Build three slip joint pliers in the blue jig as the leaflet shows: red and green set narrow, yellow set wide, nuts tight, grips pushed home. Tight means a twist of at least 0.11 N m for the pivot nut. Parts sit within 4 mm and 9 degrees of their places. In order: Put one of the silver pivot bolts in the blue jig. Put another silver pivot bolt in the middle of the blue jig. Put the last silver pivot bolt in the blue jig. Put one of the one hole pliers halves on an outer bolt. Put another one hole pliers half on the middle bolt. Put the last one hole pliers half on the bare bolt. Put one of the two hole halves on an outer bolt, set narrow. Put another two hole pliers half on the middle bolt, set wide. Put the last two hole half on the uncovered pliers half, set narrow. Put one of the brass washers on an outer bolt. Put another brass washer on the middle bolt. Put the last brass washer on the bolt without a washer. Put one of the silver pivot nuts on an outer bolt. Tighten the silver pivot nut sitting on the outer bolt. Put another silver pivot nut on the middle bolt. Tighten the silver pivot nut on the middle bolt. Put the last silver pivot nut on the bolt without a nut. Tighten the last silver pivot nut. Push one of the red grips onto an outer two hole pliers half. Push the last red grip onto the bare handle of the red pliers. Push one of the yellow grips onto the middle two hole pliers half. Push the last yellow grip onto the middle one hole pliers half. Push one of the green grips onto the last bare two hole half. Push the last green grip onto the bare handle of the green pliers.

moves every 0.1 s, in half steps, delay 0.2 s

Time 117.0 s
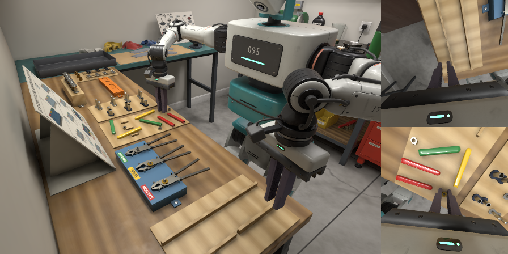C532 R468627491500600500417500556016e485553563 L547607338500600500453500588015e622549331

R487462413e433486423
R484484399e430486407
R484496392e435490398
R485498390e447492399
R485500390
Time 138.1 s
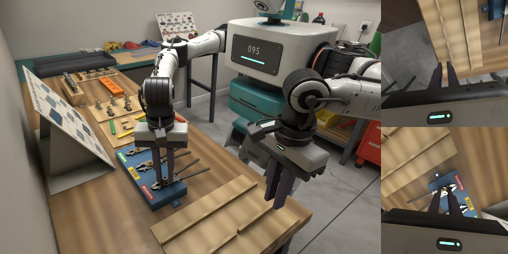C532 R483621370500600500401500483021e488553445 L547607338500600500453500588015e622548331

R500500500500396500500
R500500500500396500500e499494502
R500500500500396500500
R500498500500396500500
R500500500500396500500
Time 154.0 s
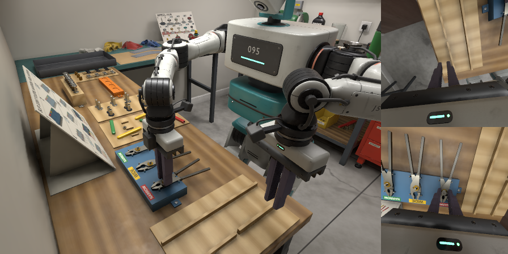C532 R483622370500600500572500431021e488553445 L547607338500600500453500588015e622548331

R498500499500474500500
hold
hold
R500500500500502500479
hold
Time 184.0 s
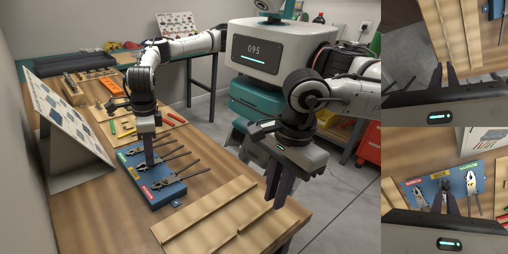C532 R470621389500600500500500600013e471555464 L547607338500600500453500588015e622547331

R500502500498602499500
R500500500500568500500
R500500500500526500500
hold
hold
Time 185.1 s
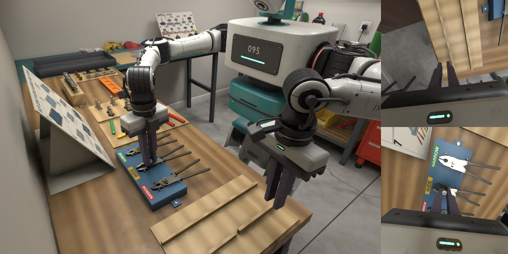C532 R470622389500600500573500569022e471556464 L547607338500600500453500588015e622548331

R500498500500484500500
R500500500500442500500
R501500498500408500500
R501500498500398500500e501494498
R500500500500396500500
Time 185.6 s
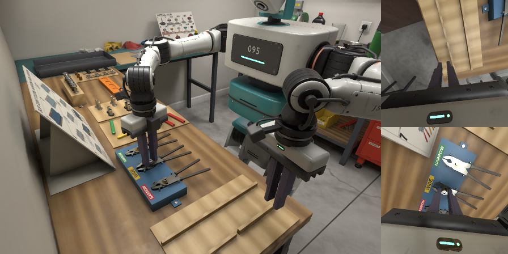C532 R470621389500600500549500587021e471556464 L547607338500600500453500588015e622548331

R499500502500396500500
R499500502500396500500
R500500500500394500500e500494500
R500500500500396500500
R500498500500396500500
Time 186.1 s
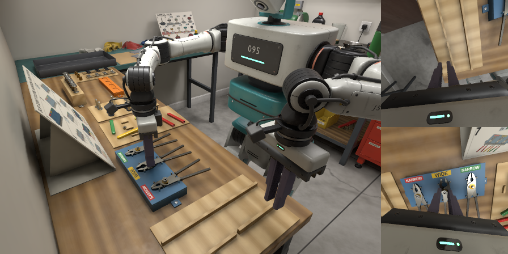C532 R470621389500600500453500588021e471555464 L547607338500600500453500588015e622548331

R500498500500396500500
R500500500500396500500e500492500
R500500500500396500500
R500500500499396502500
R500500500500396500500
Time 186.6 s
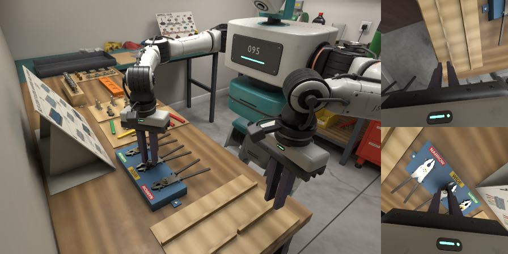C532 R470621389500600500400500497021e471554464 L547607338500600500453500588015e622548331

R500500500500396500500e500494500
R501500498500394500500
R500500500500394500500
R500500500500396500500
R500500500500396500500
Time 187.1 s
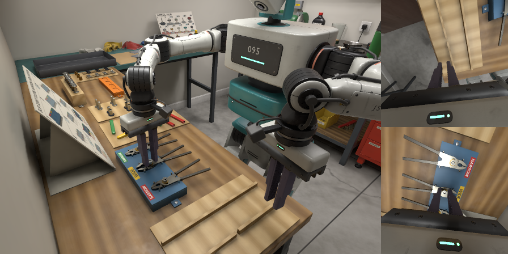C532 R470621389500600500441500419021e471554464 L547607338500600500453500588015e622548331

R500500500500396500500e499496504
R500500500498396499500
R500500500498396499500
R500500500499396502500e498498503
R498498499499396502500
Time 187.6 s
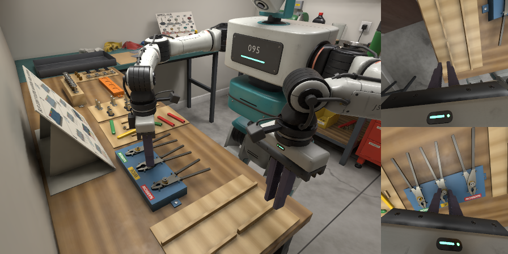C532 R470621389501600500537500407021e471554464 L547607338500600500453500588015e622547331

R500498500500396500500
R500500500500412500500e500498500
R500502500500454500500
R500502500500488500500
hold
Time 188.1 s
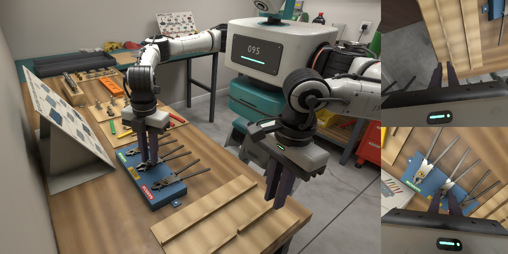C532 R470621389500600500595500470021e471554464 L547607338500600500453500588015e622547331

hold
R500498500500500500479
hold
R500500500
hold
hold
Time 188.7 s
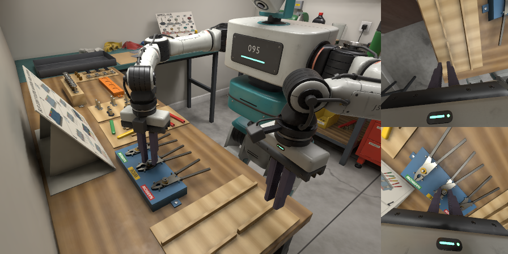C532 R470621389500600500596500472021e471554464 L547607338500600500453500588015e622547331

hold
R500500500500516500500
R500500500500558500500
R500500500500592500500e500500500
R500500500500602500500
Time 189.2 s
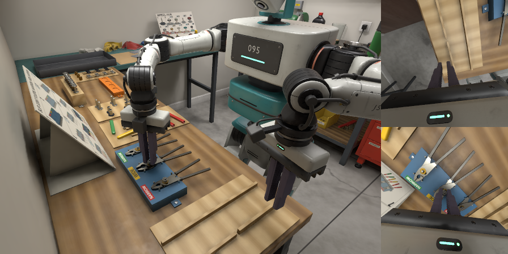C532 R470621389500600500592500461013e471554464 L547607338500600500453500588015e622547331

R500500500500604500500e500500500
R500500500500604500500
R500500500500604500500e500498500
R500500500500604500500
R500500500500604500500
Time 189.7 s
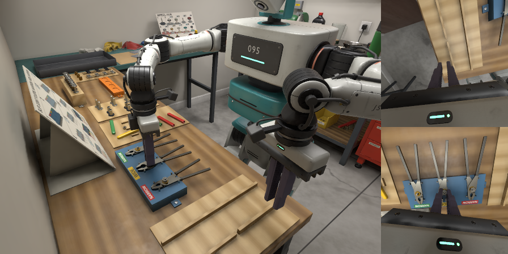C532 R470621389500600500518500402013e471554464 L547607338500600500453500588015e622548331

R500500500500606500500e500496500
R500500500501606498500
R500500500501604498500
R500502500500604500500
R501502498500604500500
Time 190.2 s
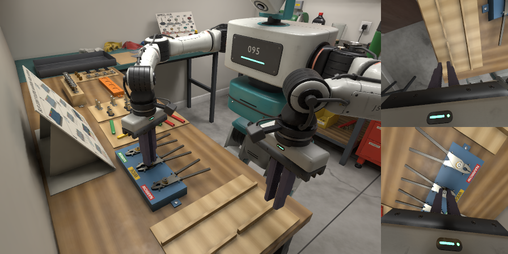C532 R470621389500600500426500432013e471554464 L547607338500600500453500588015e622548331

R500500500500604500500e500500500
R500500500500604500500
R500502500500604500500e500500500
R501502498500604500500
R501500498500604500500e500496500
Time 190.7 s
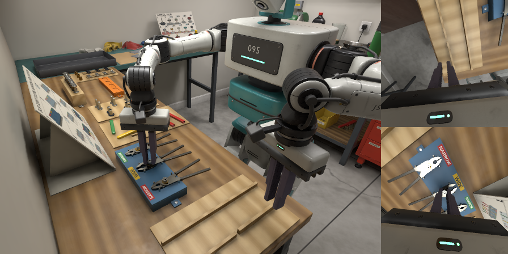C532 R470621389500600500403500526013e471555464 L547607338500600500453500588015e622547331

R500500500498604499500
R500500500498606499500
R500502500500606500500
R501502498500604500500e501502498
R501502498500604500500
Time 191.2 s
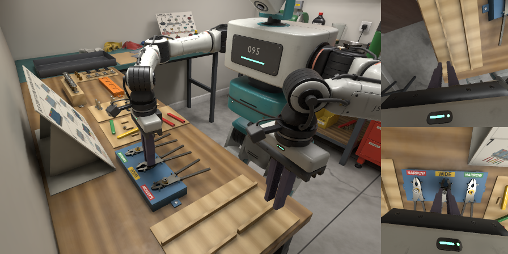C532 R470621389500600500471500596013e471556464 L547607338500600500453500588015e622548331

R500502500498604499500
R500502500498604499500e497498505
R500502500500588500500
R500500500500546500500
R500500500500512500500
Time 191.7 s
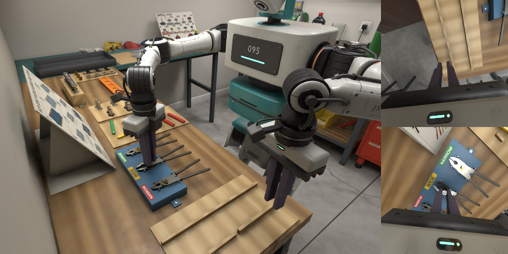C532 R470621389500600500563500577013e471555464 L547607338500600500453500588015e622548331

hold
hold
R500502500500500500514
R500502500500500500508
hold
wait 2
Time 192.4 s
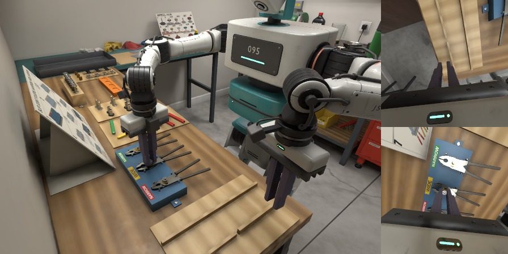C532 R470621389500600500572500569013e471555464 L547607338500600500453500588015e622548331

hold
R500498500500484500500
R500498500500442500500
R500500500500408500500
R500500500500398500500
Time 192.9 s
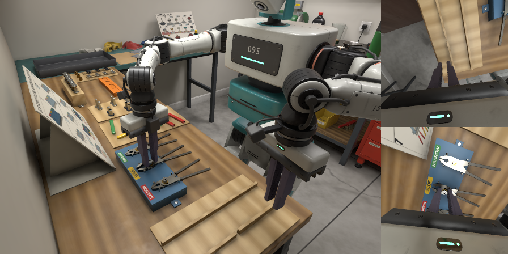C532 R470621389500600500564500577021e471556464 L547607338500600500453500588015e622548331

R500500500500396500500e500496500
R500500500500396500500
R500500500500396500500
R500500500500396500500e500498500
R500500500500396500500
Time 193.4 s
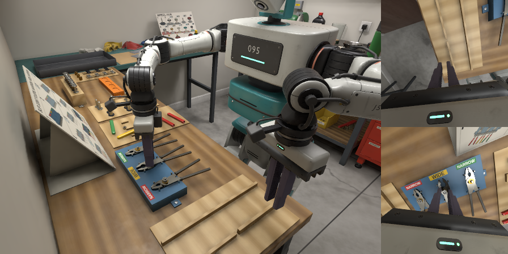C532 R470621389500600500471500596021e471556464 L547607338500600500453500588015e622548331

R500500500500396500500
R500502500500396500500e501494496
R500500500500396500500
R500498500500396500500
R500500500500394500500
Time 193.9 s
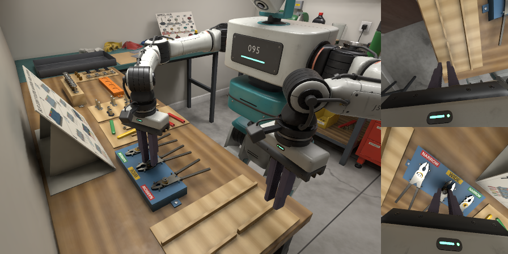C532 R470622389500600500402500517021e471555464 L547607338500600500453500588015e622548331

R500500500500394500500e500494500
R500500500499396502500
R500498500499396502500
R500500500500396500500
R500502500500396500500e501496496
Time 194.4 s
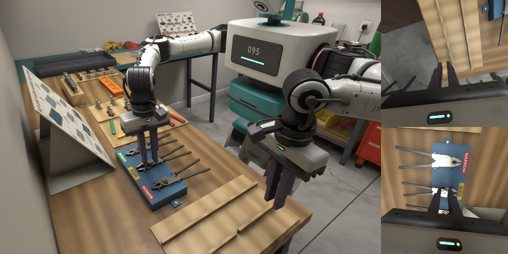C532 R470621389500600500426500433021e471554464 L547607338500600500453500588015e622548331

R500502500500396500500
R500500500500396500500
R500500500500396500500
R500500500500396500500e499494502
R500500500500396500500
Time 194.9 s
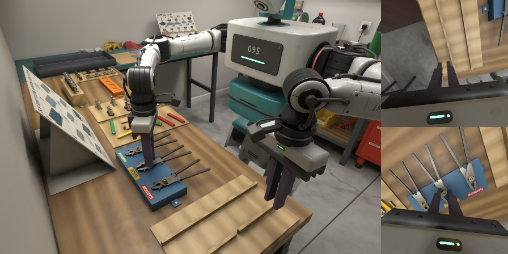C532 R470621389500600500517500401021e471554464 L547607338500600500453500588015e622548331

R500498500498396499500
R500498500498396499500
R498500499500412500500
R500502500500452500500
hold
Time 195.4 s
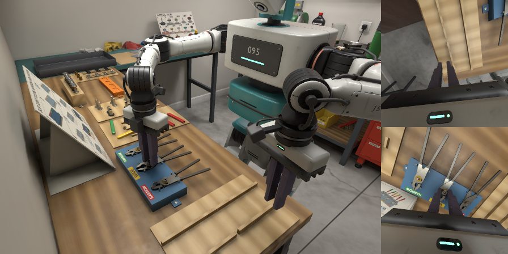C532 R470621389500600500592500460021e471554464 L547607338500600500453500588015e622548331

R500500500
hold
R501500498500500500479
R500500500
Re499490502
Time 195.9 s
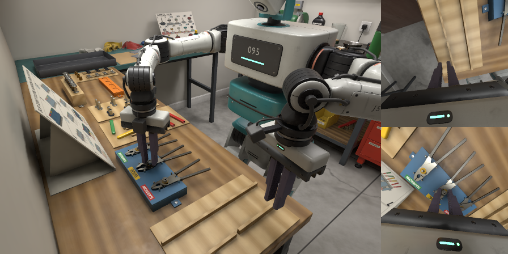C532 R470621389500600500596500472021e471555464 L547607338500600500453500588015e622548331

hold
hold
hold
R500500500500518500500
R500500500500558500500
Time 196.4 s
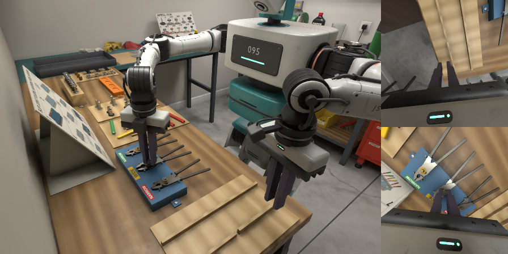C532 R470621389500600500596500472013e471553464 L547607338500600500453500588015e622548331

R500500500502592501500
R500500500502602501500
R500500500500604500500e500498500
R500500500500604500500
R500500500500604500500
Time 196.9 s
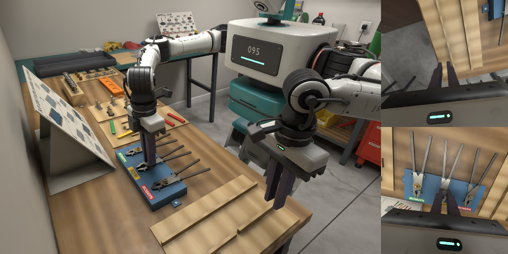C532 R470621389500600500547500412013e471554464 L547607338500600500453500588015e622548331

R500500500500604500500
R500500500500604500500e500498500
R500500500500606500500
R500500500500606500500
R501500498500604500500e501496498
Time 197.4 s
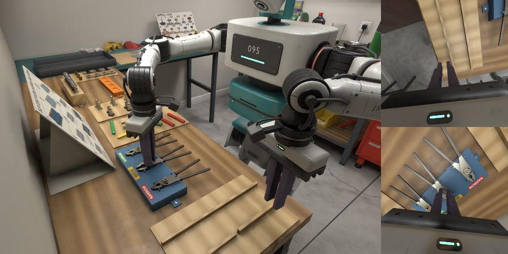C532 R470622389500600500450500413013e471554464 L547607338500600500453500588015e622548331

R501500498500604500500
R501500498500604500500
R501500498498604499500
R501500498498604499500
R501500498498604499500e499500502
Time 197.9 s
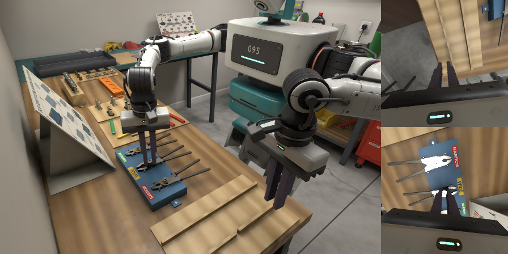C532 R470622389499600500400499496013e471555464 L547607338500600500453500588015e622548331

R501500498498604499500
R501500498498604499500
R501500498500604500500e500496500
R501500498500604500500
R501500498498604499500
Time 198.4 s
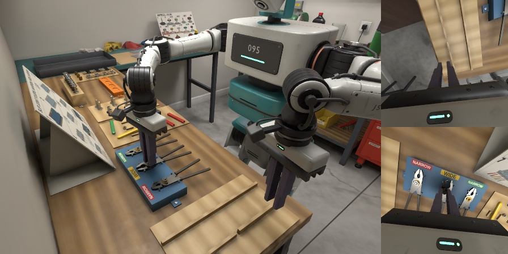C532 R470622389500600500443500582013e471555464 L547607338500600500453500588015e622548331

R500500500498606499500
R500500500498606499500
R500500500500604500500e500500500
R500500500500604500500
R500502500500588500500
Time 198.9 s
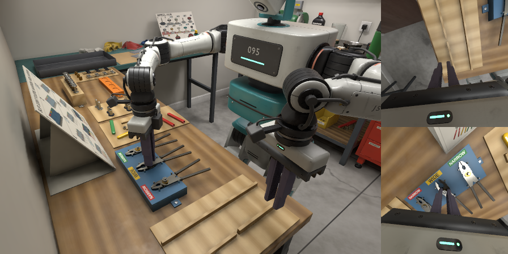C532 R470622389500600500539500592013e471556464 L547607338500600500453500588015e622548331

R500502500500546500500
hold
hold
R500500500500500500515
R500500500500500500508
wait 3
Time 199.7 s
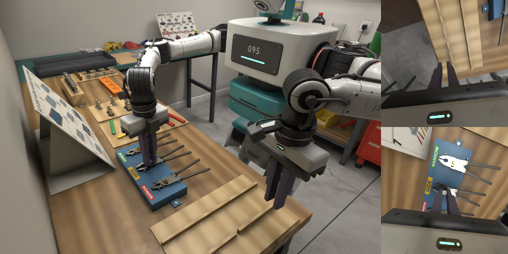C532 R470622389500600500572500569013e471556464 L547607338500600500453500588015e622548331

hold
R500500500500498500500
R500500500500464500500e499490502
R500500500500422500500
R500500500500400500500
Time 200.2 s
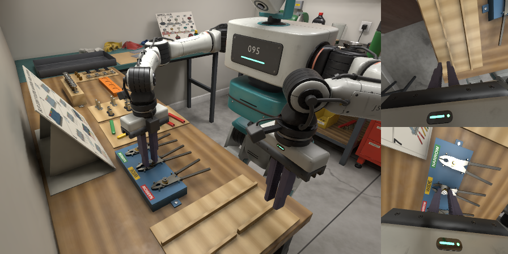C532 R470622389500600500564500577021e471556464 L547607338500600500453500588015e622548331

R500500500500396500500
R500500500500396500500
R500500500500396500500e500496500
R500500500500396500500
R500500500500396500500
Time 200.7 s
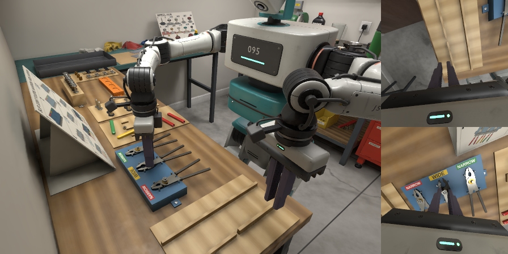C532 R470622389500600500471500596021e471556464 L547607338500600500453500588015e622548331

R500502500500396500500e500498500
R500500500500396500500
R500498500500396500500
R500500500500396500500e500494500
R500500500500396500500
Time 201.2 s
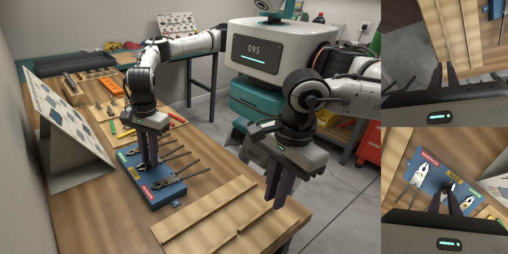C532 R470622389501600500402501517021e471555464 L547607338500600500453500588015e622547331

R500498500499396502500
R500500500500394500500
R500502500500394500500e500494500
R500500500500396500500
R500498500499396502500
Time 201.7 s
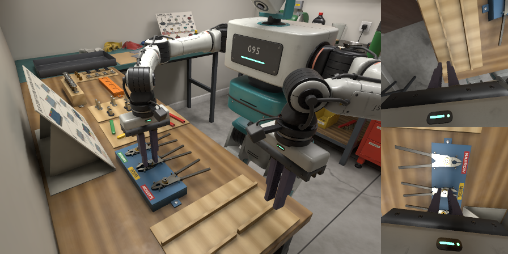C532 R470622389500600500426500433021e471554464 L547607338500600500453500588015e622548331

R500500500499396502500
R500502500500396500500
R500500500500396500500e499494502
R500500500500396500500
R500500500500396500500
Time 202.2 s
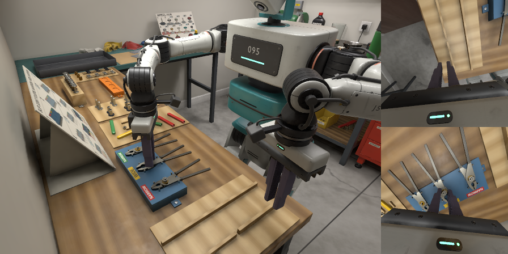C532 R470622389500600500517500401021e471554464 L547607338500600500453500588015e622548331

R500500500500396500500
R500500500500396500500e500496500
R500500500500398500500
R500500500498432499500
R500502500500474500500
